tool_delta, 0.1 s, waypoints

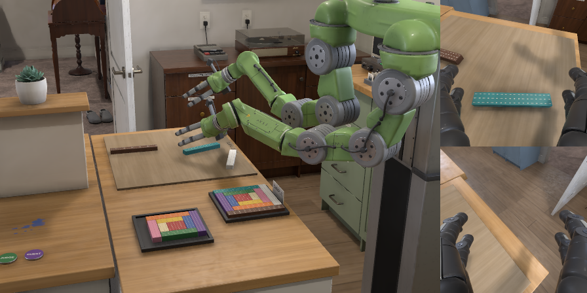R -88 609 2128, -75 57 34, 41 1 91, 126, tips 18 -72 146, 18 72 147, -18 72 147, -18 -72 147. L -66 676 1877, -45 53 72, 85 0 53, 126, tips 18 83 141, 18 -82 141, -18 -83 142, -18 83 142. Base. Camera 1641, 0 36 93, 100 0 0

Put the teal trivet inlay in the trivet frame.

R500500500501499499500t500500500i500499500m500499500r500501500 L478498512501500499500t500500500i500500500m500500500r500500500 B500501500
